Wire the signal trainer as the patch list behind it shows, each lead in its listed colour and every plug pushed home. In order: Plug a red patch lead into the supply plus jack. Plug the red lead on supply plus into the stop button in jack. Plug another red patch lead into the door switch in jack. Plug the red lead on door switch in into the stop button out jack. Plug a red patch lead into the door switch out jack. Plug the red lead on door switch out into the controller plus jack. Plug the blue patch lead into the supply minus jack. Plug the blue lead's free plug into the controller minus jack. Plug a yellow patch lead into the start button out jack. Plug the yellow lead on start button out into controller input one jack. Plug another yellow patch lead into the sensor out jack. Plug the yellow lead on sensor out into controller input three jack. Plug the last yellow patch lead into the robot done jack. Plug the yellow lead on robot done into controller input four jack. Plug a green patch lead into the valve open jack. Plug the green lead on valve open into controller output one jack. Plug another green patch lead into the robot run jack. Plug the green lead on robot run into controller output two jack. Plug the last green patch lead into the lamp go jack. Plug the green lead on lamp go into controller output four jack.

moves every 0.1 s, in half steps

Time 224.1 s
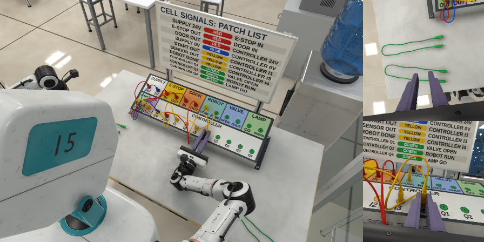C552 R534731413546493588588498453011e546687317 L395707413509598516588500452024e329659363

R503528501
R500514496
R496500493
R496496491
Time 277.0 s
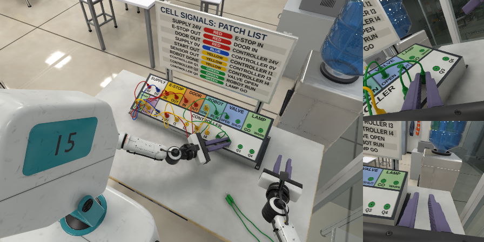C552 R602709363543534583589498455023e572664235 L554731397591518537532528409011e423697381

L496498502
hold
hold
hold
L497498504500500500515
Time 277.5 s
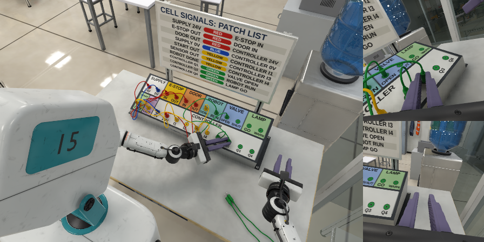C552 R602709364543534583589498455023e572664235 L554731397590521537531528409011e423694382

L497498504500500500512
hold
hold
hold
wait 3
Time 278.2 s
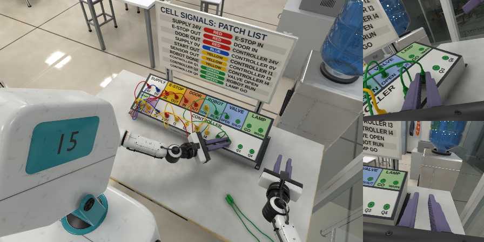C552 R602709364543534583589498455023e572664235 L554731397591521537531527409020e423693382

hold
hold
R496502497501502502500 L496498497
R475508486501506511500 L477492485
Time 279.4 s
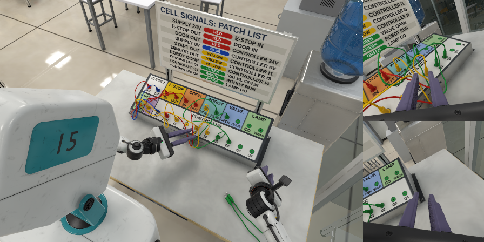C552 R584717353539562568551547428023e571663234 L511722403584524548541530414023e388685392

R472512480501526547500 L383486571502480508500
R471512481501526547500 L381484570502478508500
R472512480499526547500 L380482568502478508500
R473514482499526547500 L382484569502478508500
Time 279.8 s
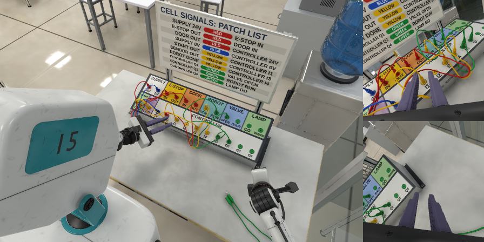C552 R577719348527574561516559421023e571663234 L485718418574528561552534422023e367677390

R471514483499526547500 L385484570504478507500
R471516481501526547500 L384486568502480508500
R470518479501526547500 L384482568502480508500
R471518481502526548500 L388480567502478508500
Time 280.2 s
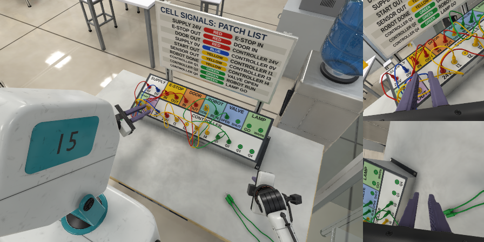C552 R569723344511581557478558422023e570663231 L460715433562531572561539431023e349671381

R471518483500526549500 L389478568502478508500e441474458
R471520483499526547500 L388480571502480508500e445474456
R471518483501526547500 L386482572503480505500
R472518485501526547500 L391482567503484505500
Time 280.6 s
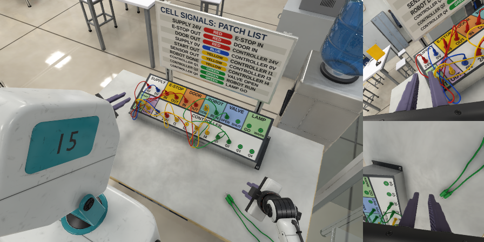C552 R563726341492581557443544430023e568665227 L435710448549533581569543441023e336666371

R472518485499526547500 L401480562502488504500
R472522485499526547500 L422484550501492502500
R471526487501526547500 L444492536
R468534485501526547500 L470494521
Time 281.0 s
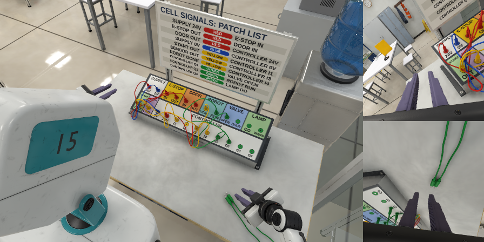C552 R556731338475576561419518445023e566666223 L419708458545533583571544445023e329666363

R466540486502524544500
R471546492501516529500
R479546499500508513500
R487530500
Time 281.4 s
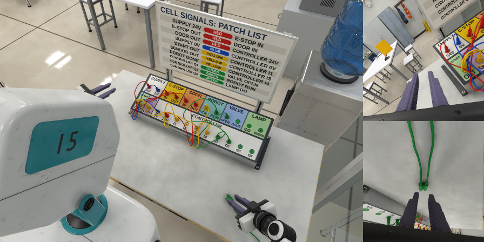C552 R550740337468570564411502454023e566667222 L419707458545533583571544445023e329665363

hold
hold
hold
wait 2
R501500502
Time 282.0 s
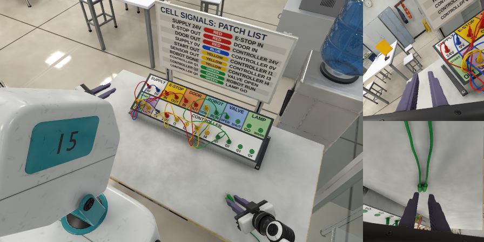C552 R550741336468570564411502454023e566667223 L419707458545533583571544445023e329665363

hold
hold
hold
R498514492497500499500
R496530487
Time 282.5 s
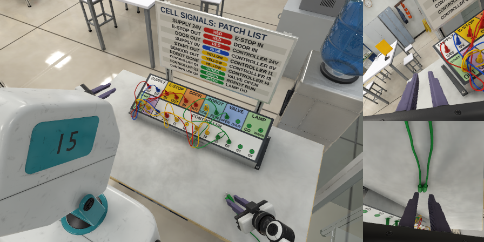C552 R550742336468571563411502454023e566667223 L419707458545533583571544445023e329665363

R496534488
R500530496
R500518500499500498500
hold
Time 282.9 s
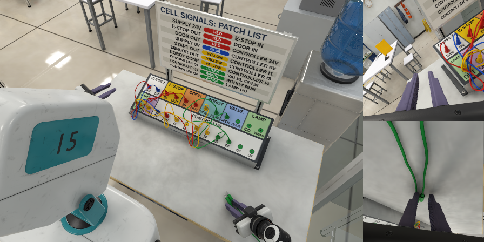C552 R550748335469571563411502454023e567667224 L419707458545533583571544445023e329665363

hold
hold
hold
hold
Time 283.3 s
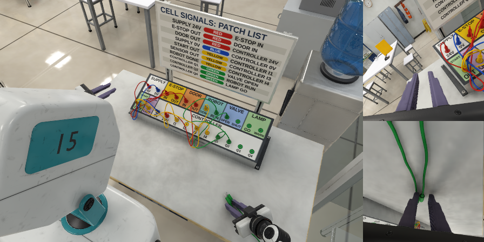C552 R549748335469571563411502454023e567667224 L419707458545533583571544445023e329665363

R500502500500500500477
hold
hold
hold
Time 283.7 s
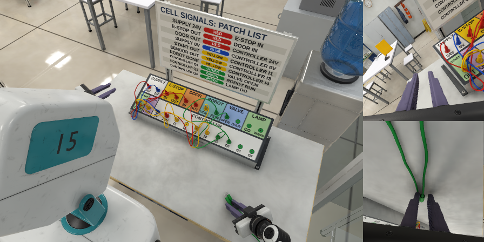C552 R550748335469571563411503454008e567667224 L419707458545533583571544445023e329665363

hold
hold
R500500496
R503496483
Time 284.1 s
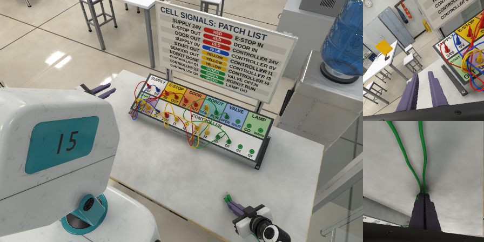C552 R549748334469571563411502454001e566667224 L419707458545533583571544445023e329665363

R506492468
R509498464
R508506471
R503508483
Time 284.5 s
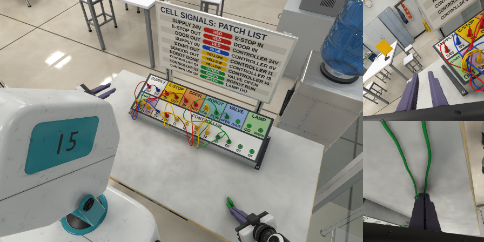C552 R551747328469571563411503454001e563667217 L419707458545533583571544445023e329665363

hold
R500502500498498501500
hold
hold
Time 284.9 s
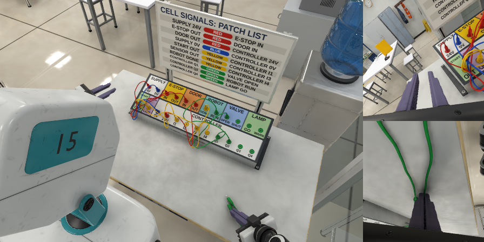C552 R551748327468571562412502453001e563667217 L419707458545533583571544445023e329665363

hold
R500500500500502500522
hold
R502502499500500500500
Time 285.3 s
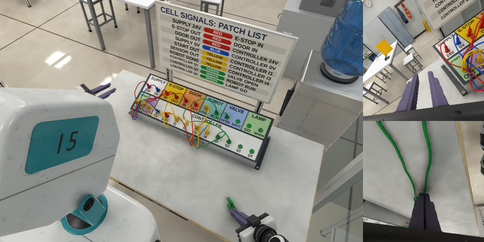C552 R551748327469571563411502454001e562667217 L419707458545533583571544445023e329665363

hold
hold
hold
hold
hold
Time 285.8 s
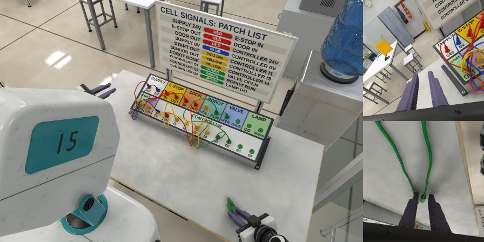C552 R551748327468571563412502453023e562667217 L419707458545533583571544445023e329665363

R492502515499504498500
R485504528497508499500
R488502521
hold
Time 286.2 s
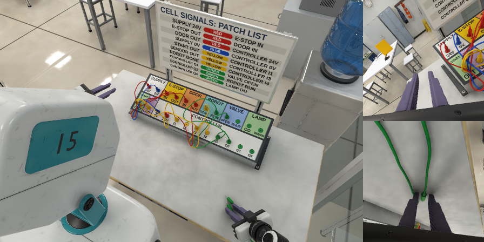C552 R549748331471572563410502456023e564667220 L419707458545533583571544445023e329665363

R500500500
hold
hold
hold
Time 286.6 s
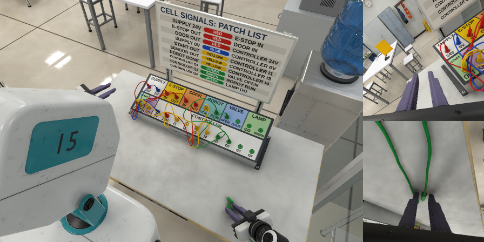C552 R549748331471572563410502456023e565667220 L419707458545533583571544445023e329665363

hold
R499502498
hold
hold
